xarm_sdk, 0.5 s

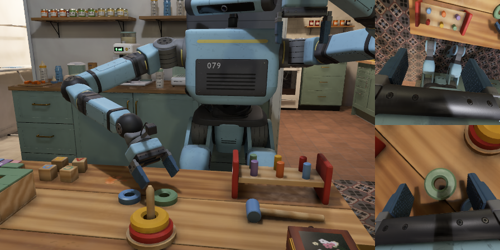R 655 -183 63, 45 59 -67, 80 -60 0, 94. L 599 166 421, 0 0 -100, 0 -100 0, 94. Camera 1405 2 410, -96 -14 -26, -14 99 0
right.set_servo_cartesian([655.1, -182.7, 63.2, 180.0, -48.2, 53.0])
right.set_gripper_position(849)
left.set_servo_cartesian([598.6, 166.1, 421.0, -180.0, 0.0, 0.0])
left.set_gripper_position(850)

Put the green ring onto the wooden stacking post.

right.set_servo_cartesian([669.2, -165.4, 27.5, 180.0, -48.1, 52.9])
right.set_gripper_position(850)
left.set_servo_cartesian([599.2, 166.1, 420.6, -180.0, 0.0, 0.0])
